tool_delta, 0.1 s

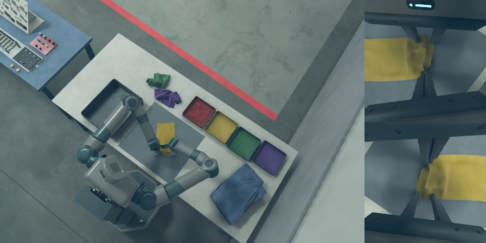R 39 2162 524, 0 100 2, 7 -2 100, 40. L -75 2157 523, 12 99 2, 14 0 -99, 3. Base. Camera 2976, 5 94 34, 100 -5 0

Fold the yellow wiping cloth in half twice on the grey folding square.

R500506504499500500494 L500500500500500500497 B500500500
